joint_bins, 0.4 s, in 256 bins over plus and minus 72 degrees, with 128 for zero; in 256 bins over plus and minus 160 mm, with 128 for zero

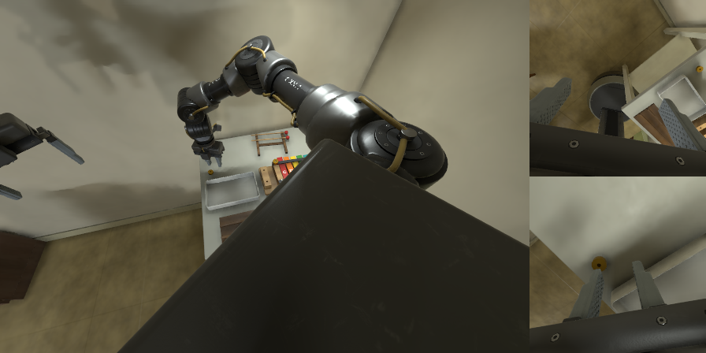R joints 87 27 -115 80 -64 2 23, 568 -258 75, -1 0 -100, -85 -52 1, 37. L joints 116 6 -109 72 -84 30 153, 590 102 373, 0 0 -100, 0 -100 0, 110. Torso joints 791. Base. Head -49 57. Camera 96 -52 693, 36 -41 -84, -75 -66 0

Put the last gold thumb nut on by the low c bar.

122 117 123 109 134 133 107 86 128 128 128 128 128 128 128 255 128 128 128 128 128 128
